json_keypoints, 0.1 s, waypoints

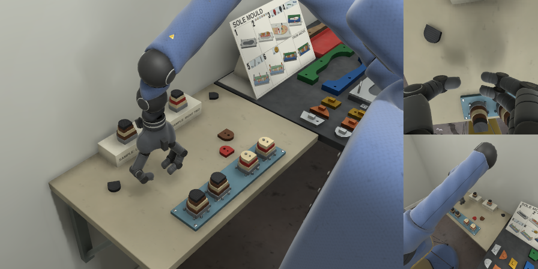R 621 95 68, -1 -2 -100, -12 -99 2, 37, tips 0 -31 159, 15 29 160, -15 29 160. Base. Camera -119 675 967, 55 -55 -63, -71 -71 1
{"arm": {"points": [623.0, 97.5, 187.5, 625.0, 123.7, 67.0, 618.0, 67.0, 68.1], "thumb": [0.0, -30.9, 158.7], "index": [15.2, 28.8, 159.9], "middle": [-15.2, 28.8, 160.0]}, "base": [0.0, 0.0, 0.000]}

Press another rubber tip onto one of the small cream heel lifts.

{"arm": {"points": [641.9, 113.8, 180.5, 639.0, 140.6, 60.2, 644.7, 83.9, 60.9], "thumb": [0.0, -30.8, 158.8], "index": [15.2, 28.4, 159.8], "middle": [-15.2, 28.5, 159.9]}}
